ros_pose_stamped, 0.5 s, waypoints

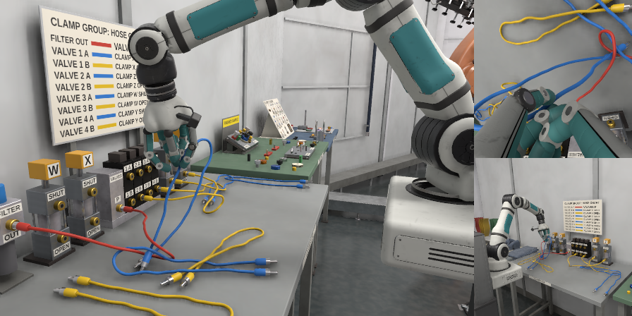R 591 164 214, -3 -30 -95, 97 21 -9, 14, tips 0 -9 147, -20 7 93, 15 22 147, -6 8 147, 12 4 124. Base. Camera 159 806 393, 40 -89 -22, -91 -41 1
pose: {position: {x: 0.5911, y: 0.1641, z: 0.2138}, orientation: {x: 0.617, y: 0.772, z: -0.126, w: 0.083}}
gripper: {position: 0.0145}
thumb: {thumb_x: 0.0000, thumb_y: -0.0093, thumb_z: 0.1470}
index: {index_x: -0.0199, index_y: 0.0068, index_z: 0.0931}
middle: {middle_x: 0.0150, middle_y: 0.0219, middle_z: 0.1465}
ring: {ring_x: -0.0063, ring_y: 0.0076, ring_z: 0.1466}
little: {little_x: 0.0125, little_y: 0.0037, little_z: 0.1243}
base: {forward: 0.0000, left: 0.0000, turn_left: 0.000}

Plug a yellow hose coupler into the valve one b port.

pose: {position: {x: 0.5903, y: 0.1643, z: 0.2375}, orientation: {x: 0.615, y: 0.769, z: -0.142, w: 0.098}}
gripper: {position: 0.0000}
thumb: {thumb_x: 0.0000, thumb_y: -0.0046, thumb_z: 0.1443}
index: {index_x: -0.0200, index_y: 0.0067, index_z: 0.0939}
middle: {middle_x: 0.0150, middle_y: 0.0218, middle_z: 0.1466}
ring: {ring_x: -0.0022, ring_y: 0.0040, ring_z: 0.1440}
little: {little_x: 0.0127, little_y: 0.0036, little_z: 0.1240}
base: {forward: 0.0001, left: 0.0000, turn_left: 0.000}
